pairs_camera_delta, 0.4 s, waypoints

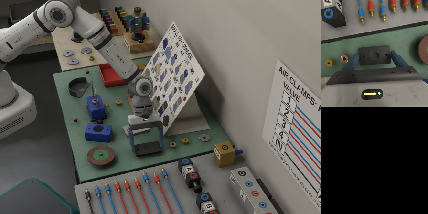R -48 143 1604, 10 97 24, -97 15 -19, 96. Base. Camera 1128, 1 -79 -62

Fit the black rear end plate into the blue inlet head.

position x=-21 y=-89 z=-43 rotation rx=+0.0 ry=+6.2 rz=+4.9 grip=-13 | base forward=+0 left=+0 turn_left=+0.0
